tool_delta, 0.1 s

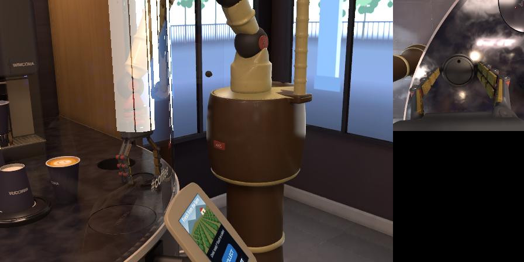R -176 474 1302, 10 99 -13, -75 -1 -67, 104. Camera 1435, 0 25 97, 100 2 0

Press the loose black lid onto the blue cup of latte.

R500499505500501500482
